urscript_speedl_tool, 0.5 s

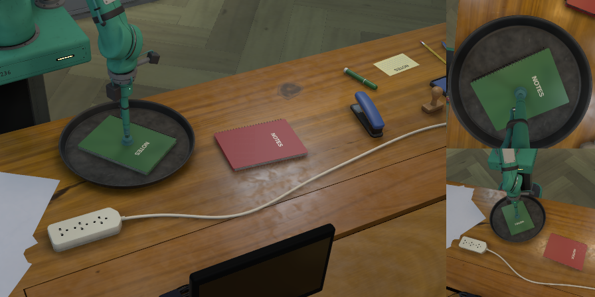R -204 1135 1341, 0 100 0, 75 0 -66, 40. Camera 1148, 3 65 76, 100 -4 0

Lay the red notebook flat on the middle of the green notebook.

speedl(in_tool([0.036, 0.039, -0.129, -0.13, 0.28, 0.00]), a=5)
rq_move(0)
